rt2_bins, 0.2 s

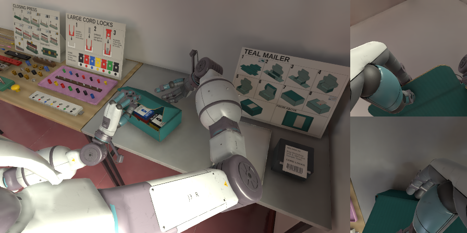R 717 -43 912, -50 82 -28, 47 -1 -88, 81, tips 21 8 153, 30 108 155, 7 110 154. L 570 -10 992, 98 -18 -9, -9 -2 -100, 0, tips 21 -53 151, 30 -68 155, 6 -71 154. Base. Camera 109 -414 1548, 59 30 -74, 42 -90 -3

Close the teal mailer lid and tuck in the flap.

0 128 128 128 128 128 128 88 128 128 128 128 128 128 128 127 128 130 128 129 125 113 128 254 128 129 128 128 129 127 128 128 128 128 128 128
